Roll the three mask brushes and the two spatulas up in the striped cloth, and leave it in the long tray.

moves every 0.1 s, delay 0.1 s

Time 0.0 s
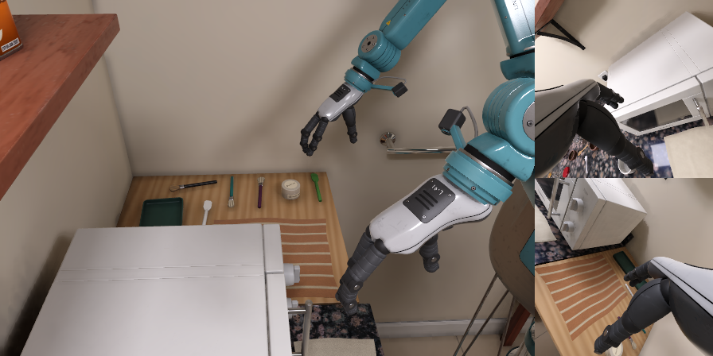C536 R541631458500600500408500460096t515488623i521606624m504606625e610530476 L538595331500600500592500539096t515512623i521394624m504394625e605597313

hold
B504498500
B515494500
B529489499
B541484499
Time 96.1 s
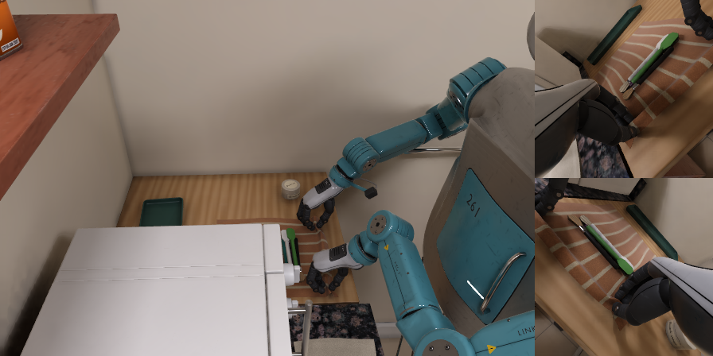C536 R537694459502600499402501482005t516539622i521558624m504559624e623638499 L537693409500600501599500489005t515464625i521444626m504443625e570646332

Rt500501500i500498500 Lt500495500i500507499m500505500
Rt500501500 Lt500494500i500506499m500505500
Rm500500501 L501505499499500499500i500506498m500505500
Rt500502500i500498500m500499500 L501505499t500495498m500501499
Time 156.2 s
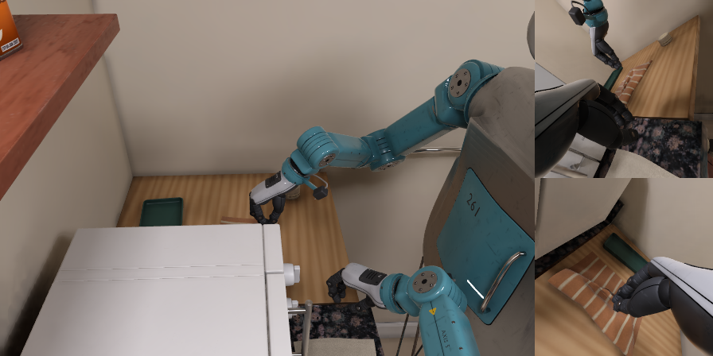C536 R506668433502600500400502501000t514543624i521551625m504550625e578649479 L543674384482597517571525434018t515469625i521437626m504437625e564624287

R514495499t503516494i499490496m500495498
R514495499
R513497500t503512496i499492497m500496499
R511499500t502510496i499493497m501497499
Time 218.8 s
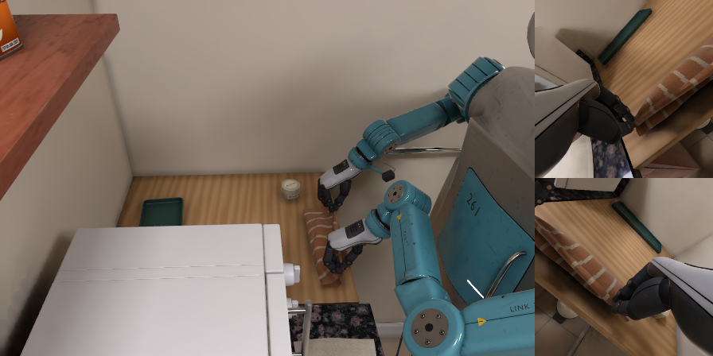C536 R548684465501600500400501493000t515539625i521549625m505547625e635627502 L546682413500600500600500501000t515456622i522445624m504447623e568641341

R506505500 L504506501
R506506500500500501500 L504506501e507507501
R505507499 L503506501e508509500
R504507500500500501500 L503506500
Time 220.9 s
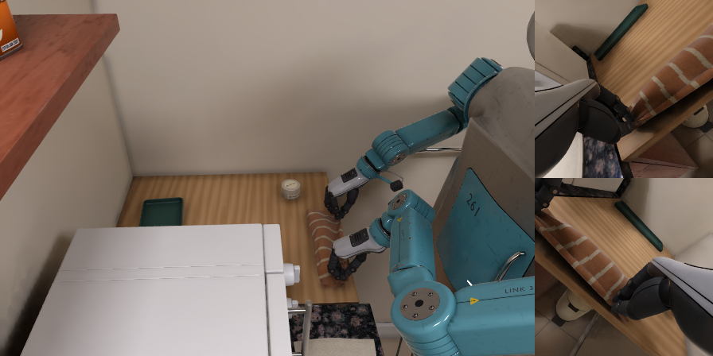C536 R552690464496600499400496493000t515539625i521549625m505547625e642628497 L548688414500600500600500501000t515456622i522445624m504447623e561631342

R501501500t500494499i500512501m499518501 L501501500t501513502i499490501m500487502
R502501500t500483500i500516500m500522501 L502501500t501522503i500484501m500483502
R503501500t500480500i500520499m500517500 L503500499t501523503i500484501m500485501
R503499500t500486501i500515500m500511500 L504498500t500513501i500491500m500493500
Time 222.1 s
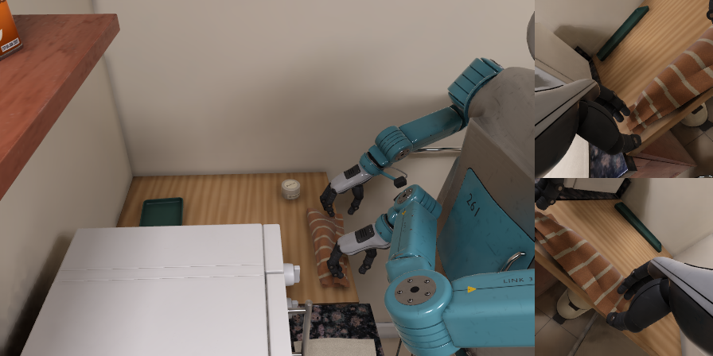C536 R553686464498600500400498494035t515522624i521572625m504572625e643627498 L551685413500600500600500501035t515479624i521428625m504429625e558628343

R500499499
R500500500
hold
R499500500t500497500i500504500m500504500 L499500500
R497499499t500491500i500509500m500509500 L496498498e501503496
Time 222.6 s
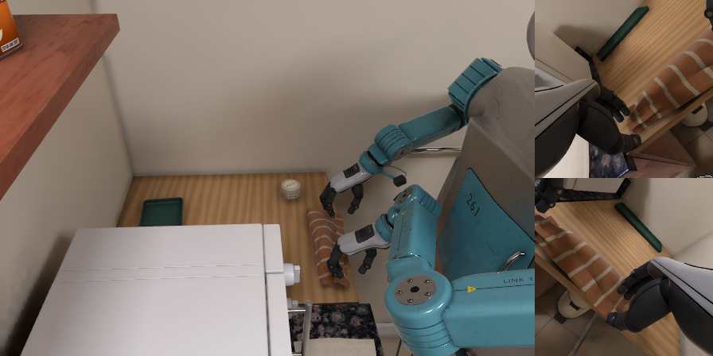C536 R553685463499600499400498494035t515522624i521572625m504572625e642627498 L551685413500600500600500501035t515479624i521428625m504429625e558628343

R495498499500500499500t500486500i500514500m500514500 L492496497500501500500e501505492
R493497499 L488495495500502499500e501506489
R490497498500501498500 L485493493500503499500e500506486
R488497495500501498500 L484490490500506500500e499505482
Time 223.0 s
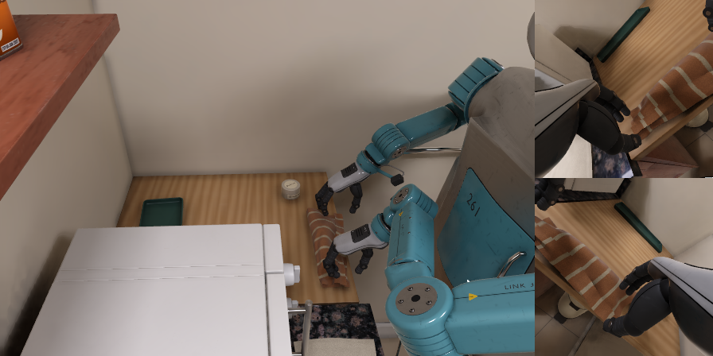C536 R551685463499600500400499494060t515510624i521584625m504585626e640628499 L548683412501600500600499500035t515479624i521428625m504429625e558629340

R487497492500500498500 L486488488500509502500e498504478
R487497490500500498500 L489488487500513503500e498503474
R488497488500501498500 L491488487501515503500e498503471
R489498486500501498500 L492487487501516503500e498500469
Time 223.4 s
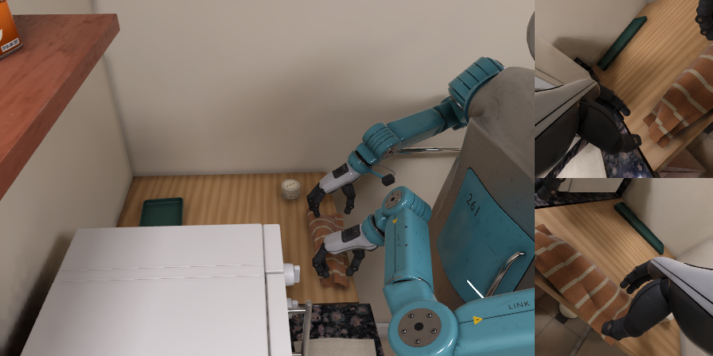C536 R546683460502600500400502495064t515507624i521586625m504586625e631632500 L542678407499600500599501487035t515479624i521428625m504429625e558631331

R490498485 L493486486501517504500e496494469
R491499485500501499500 L494485485501517504500
R492499485 L495485485501517504500
R494500484500500499500 L496485484502516504500
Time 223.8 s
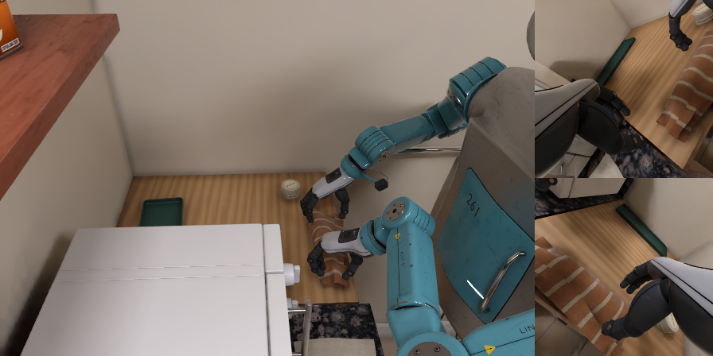C536 R542683454505600500400505496064t515507624i521586625m504586625e623638499 L538672401494600502593507463035t515479624i521428625m504429625e556629318

R495500484 L498486482503516504500
R497500484 L500485481504516504500
R499500484 L502485481504516504500
R500500482 L502485482504516505500
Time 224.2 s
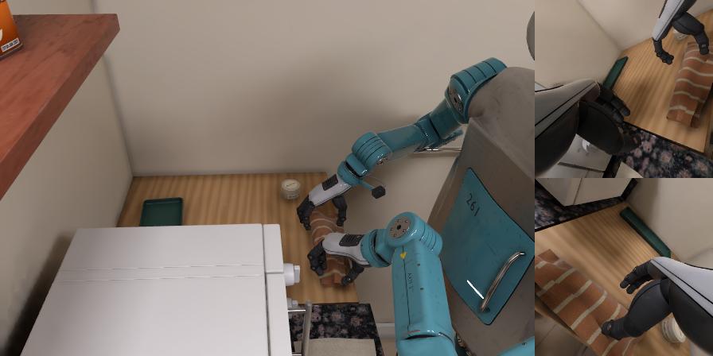C536 R539683447506600500400506496064t515507624i521586625m504586625e617644495 L537666394489599508581514442035t515479624i521428625m504429625e556623302

R499500483 L502486483504515505500e508482465
R498500485 L503487485504513504500
R499501488 L504489488503511503500
R499501491 L503493491502508502500
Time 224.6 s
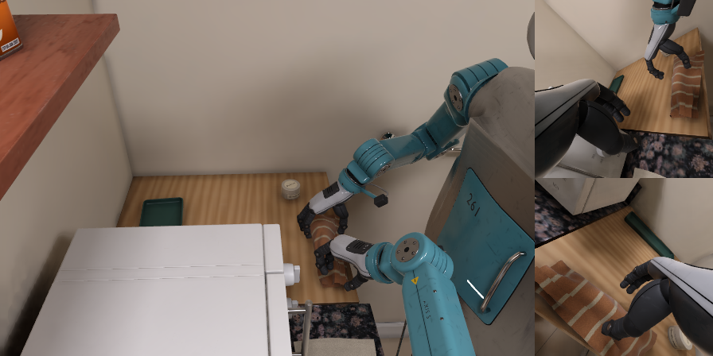C536 R539683440505600500400505496064t515507624i521586625m504586625e614648490 L538660387484597517565523428035t515479624i521428625m504429625e559616288

R499500494 L502495494501505501500
L501498497500503500500
hold
R500500500
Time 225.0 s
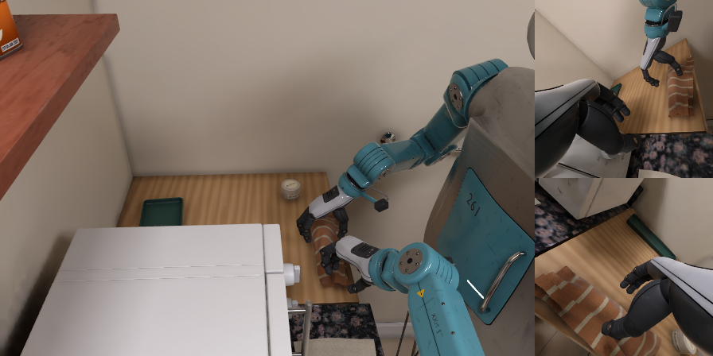C536 R539683438506600500400506496064t515507624i521586625m504586625e612650488 L539657384484597520558526422035t515479624i521428625m504429625e561613283

hold
R500501500
R500504500
R500508500
R500512500
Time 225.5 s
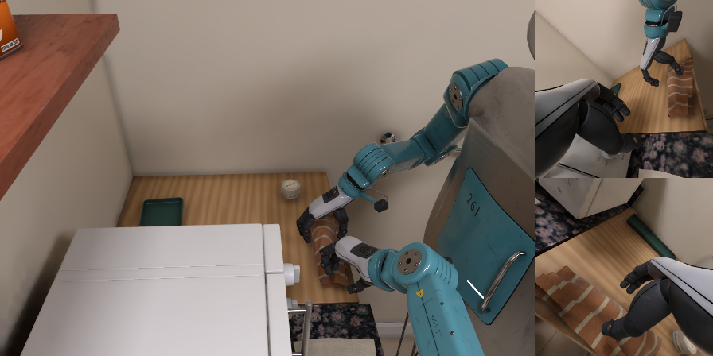C536 R539684438506600500400505496064t515507624i521586625m504586625e613650487 L539657384484597520558526422035t515479624i521428625m504429625e561613283

R501515501
R500514500
R500512500
R500509500
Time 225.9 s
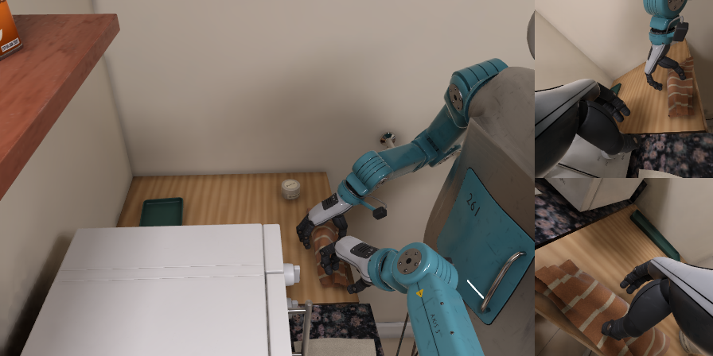C536 R539689438506600500400506496064t515507624i521586625m504586625e615651487 L539657384484597520558526422035t515479624i521428625m504429625e561613283

R500508500
R500506500
R500504500
R500502500
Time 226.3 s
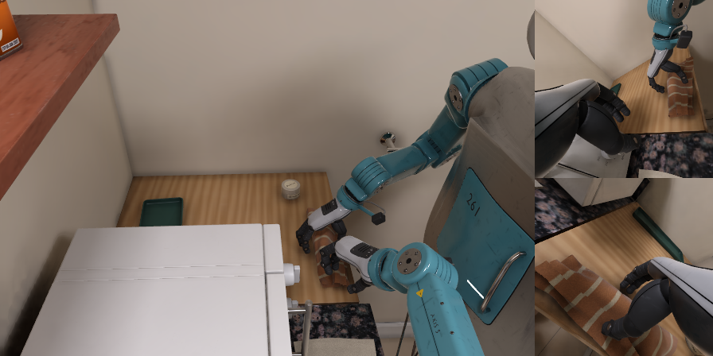C536 R539693438506600500400506496064t515507624i521586625m504586625e616651486 L539657384484597520558526422035t515479624i521428625m504429625e561613283

hold
hold
Rt500505500i500496500m500496500
Rt500511500i500490500m500490500
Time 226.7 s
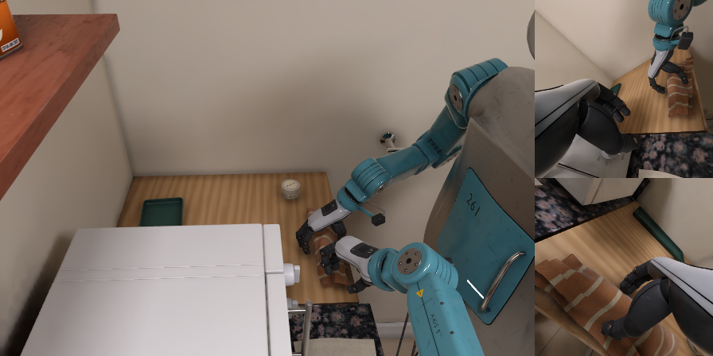C536 R539693438506600500400506496064t515508624i521586625m504586625e616651486 L539657384484597520558526422035t515479624i521428625m504429625e561613283

Rt500513500i500488500m500488500
Rt500511500i500488500m500488500
Rt500510500i500488500m500488500
Rt500510500i500489500m500489500
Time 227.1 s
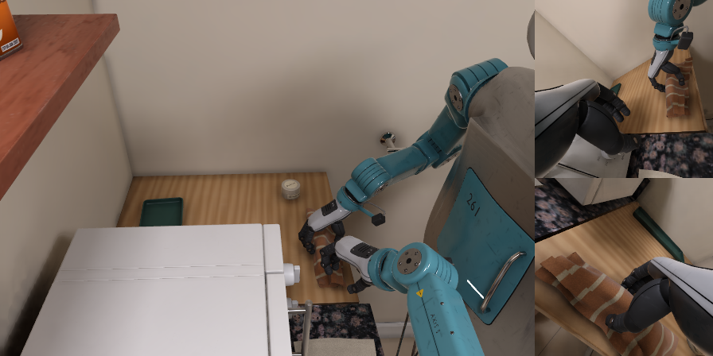C536 R539693438505600500400505496039t515519625i521573626m504573626e616651486 L539657384484597520558526422035t515479624i521428625m504429625e561613283

R500502500t500499500i500494500m500497500
Rt500502499m500498499
R501501500t501506499i500495499m500497499
Rt501512498i500493498m500494499
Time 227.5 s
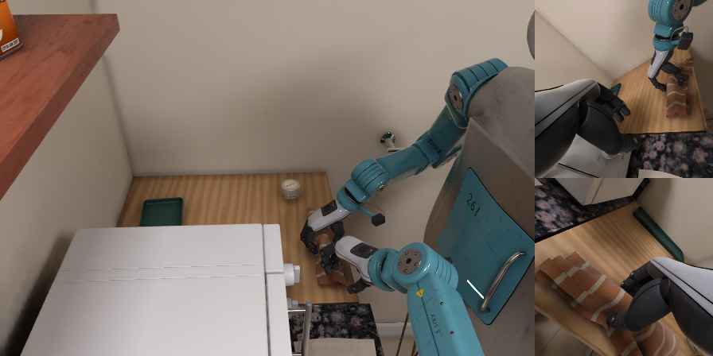C536 R539693438506600500400506496031t515521625i521566626m504567625e616651486 L539657384484597520558526422035t515479624i521428625m504429625e561613283

R500500500t501512498i499492498m500495499
Rt500509498m500496499
Rt500507498i500495499
hold
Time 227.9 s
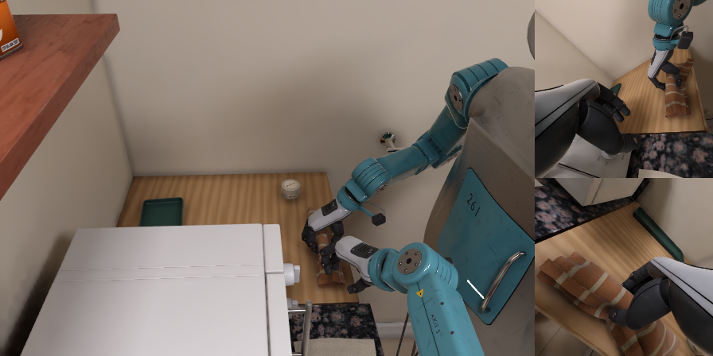C536 R539693437505600500400505496019t515528624i521561625m504563625e616651486 L539657384484597520558526422035t515479624i521428625m504429625e561613283

Rt501507498m500497499
Rt501505500
Rt500502500i500499500m500499500
R500501500
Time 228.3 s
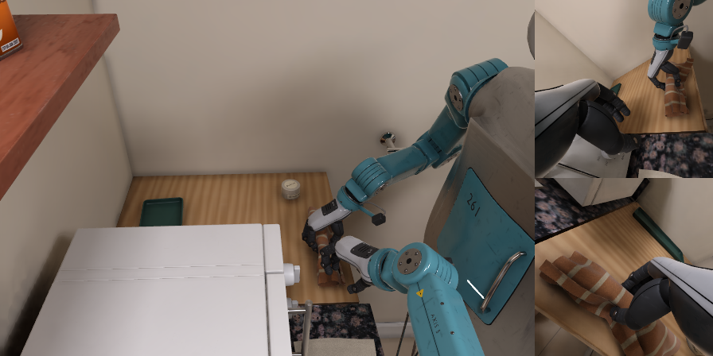C536 R539693437505600500400505496014t515531623i521558624m504561624e616651486 L539657384484597520558526422035t515479624i521428625m504429625e561613283

Rt500503499i500498500m500499500
R500501500m500498500
hold
R500500500
